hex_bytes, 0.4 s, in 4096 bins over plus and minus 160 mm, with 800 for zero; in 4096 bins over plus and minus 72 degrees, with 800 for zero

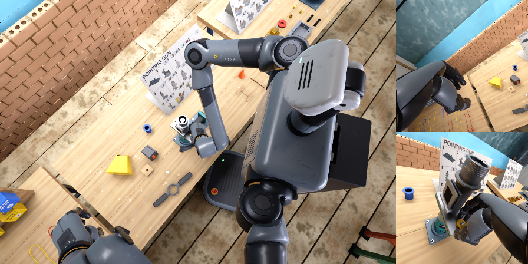R -26 1119 323, -17 98 -1, -4 0 100, 27, tips 16 25 123, 25 68 124, 6 69 124, -13 40 66. L -265 643 -44, 0 100 0, 80 0 -59, 32, tips 17 -23 124, 26 -71 125, 6 -71 124, -13 -40 66. Base. Camera 1302, 0 96 29, 100 0 0

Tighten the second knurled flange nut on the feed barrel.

80C7FF8057F1800853CE280D83F8017FC7E48008007E98018018007F2800800800800800800AC1800800800800800800800800800800800800800800800
